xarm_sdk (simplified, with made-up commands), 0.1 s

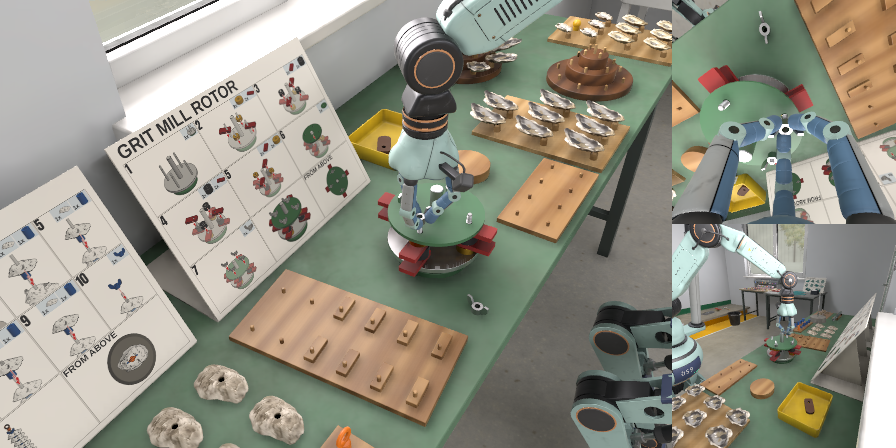R 444 272 863, -1 0 -100, 90 43 0, 11, tips 0 -11 146, 12 7 146, -13 7 146. Base. Camera 200 930 1441, 39 -66 -65, -88 -47 -6
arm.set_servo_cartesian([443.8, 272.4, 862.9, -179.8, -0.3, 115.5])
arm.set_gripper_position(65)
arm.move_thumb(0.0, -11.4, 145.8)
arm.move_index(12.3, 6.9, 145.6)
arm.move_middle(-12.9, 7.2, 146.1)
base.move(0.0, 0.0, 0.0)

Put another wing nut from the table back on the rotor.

arm.set_servo_cartesian([444.3, 272.6, 858.9, -179.8, -0.3, 115.5])
arm.set_gripper_position(0)
arm.move_thumb(0.0, -2.9, 141.7)
arm.move_index(-0.3, 1.5, 138.8)
arm.move_middle(0.4, -0.2, 138.7)
base.move(0.1, 0.1, 0.0)
